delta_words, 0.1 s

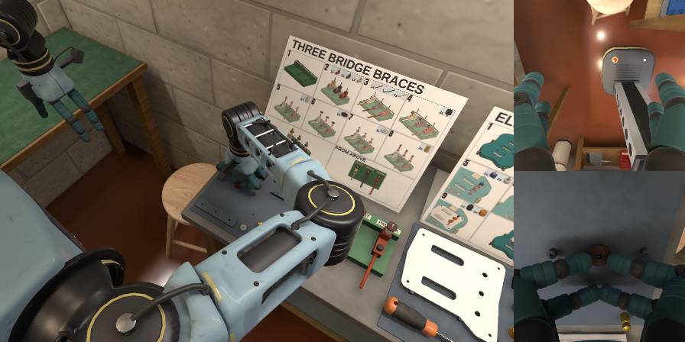R -19 697 474, 0 100 0, -85 0 53, 11, tips 19 -13 109, 19 14 108, -19 6 108, -19 -6 108. L -393 506 500, 0 100 0, 86 0 -52, 112, tips 19 66 131, 19 -66 131, -19 -66 131, -19 66 131. Base. Camera 1553, 2 81 59, 100 -2 0

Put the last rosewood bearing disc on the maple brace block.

R right 1 up 8 tipaway 0 close 11t500502500i500497499m500497498r500503498 L right 0 tipaway 0 B500500500
